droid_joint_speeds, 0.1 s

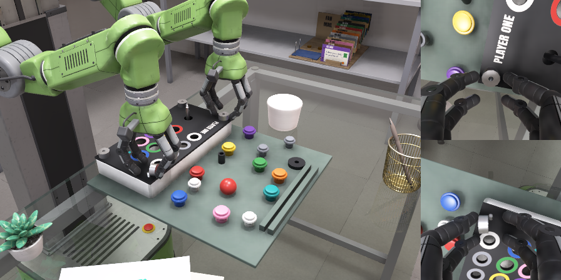R joints -10 -23 68 68 61 -149 -126, 450 -130 69, 0 0 -100, -95 -30 0, 31, tips 18 -23 146, 18 24 147, -18 23 146, -18 -23 146. L joints -9 -18 63 70 116 153 133, 461 138 71, 0 -1 -100, -99 -16 0, 31, tips 18 24 146, 18 -23 146, -18 -23 146, -18 23 146. Torso joints 646. Base. Camera 912 -600 551, -47 69 -55, 84 55 -2

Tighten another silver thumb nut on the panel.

[0.00, 0.00, 0.00, 0.00, 0.00, 0.00, 0.00, 0.78, 0.000, 0.025, 0.002, 0.000, -0.028, 0.000, 0.000, -0.027, -0.001, 0.000, 0.019, -0.003, 0.00, 0.00, 0.00, 0.00, 0.00, 0.00, 0.00, 0.77, 0.000, -0.020, 0.005, 0.000, 0.019, -0.001, 0.000, 0.021, 0.001, 0.000, -0.021, 0.001, 0.000, 0.000, 0.000, 0.00]
